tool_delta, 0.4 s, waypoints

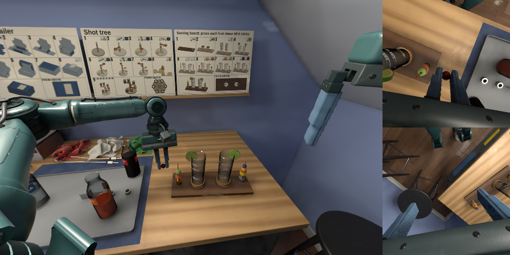R 225 105 143, 0 100 0, -90 0 44, 110. L -100 356 378, 6 98 -20, -97 1 -24, 15. Base. Head 26 29. Camera 511, 0 48 88, 100 0 0

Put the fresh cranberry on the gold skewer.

R500500500 L480447488509506457492
